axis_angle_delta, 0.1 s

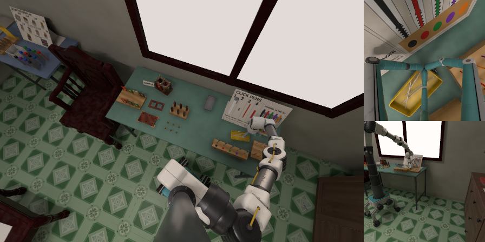R 663 -168 763, 13 -14 -98, -75 -67 0, 4, tips 0 -9 167, 7 4 168, -7 4 168. Base. Head 39 69. Camera 20 29 2039, 28 23 -93, 63 -78 0

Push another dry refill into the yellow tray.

position: 0.0 0.0 0.0; gripper: 0.0; thumb: 0.0 0.1 0.0; index: -0.5 -0.3 0.0; middle: 0.4 -0.3 0.0
base: 0.0 0.0 0.0
